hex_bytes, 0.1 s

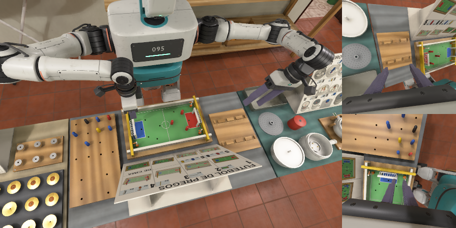R -105 663 342, 1 100 0, -23 0 97, 24. L 401 608 385, -33 94 -8, -91 -34 -22, 76. Base. Camera 747, 7 89 46, 100 -8 0

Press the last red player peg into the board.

90584C8058017F77FFCFA800800800800800800674800800800
